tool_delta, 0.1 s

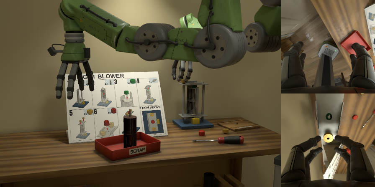R 186 215 1603, -14 99 -4, 29 0 -96, 35, tips 18 -26 147, 18 25 147, -18 25 146, -18 -25 146. L -201 185 1074, 0 100 0, 30 0 96, 126, tips 18 74 147, 18 -74 147, -18 -74 147, -18 74 147. Base. Camera 1298, 0 18 98, 100 0 0

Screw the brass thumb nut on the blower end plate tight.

R501508499492500446499t500500500i500500500m500500500r500500500 L500500500
